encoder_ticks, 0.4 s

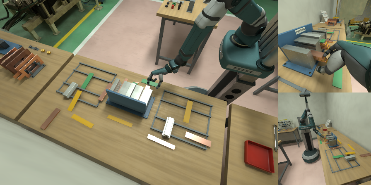R joints -38 50 116 -40 55, 500 392 84, 4 66 -75, 100 -4 2, 28, tips 15 17 124, 15 76 125, 7 44 74. Torso joints 743. Base. Camera 411 883 842, 18 -47 -87, -94 -35 -1
1614,2620,3371,1587,2670,28,15,17,124,15,76,125,7,44,74,743,0,0,2048

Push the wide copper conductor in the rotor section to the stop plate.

1608,2621,3364,1594,2671,28,15,17,124,15,76,125,7,44,74,743,0,0,2048
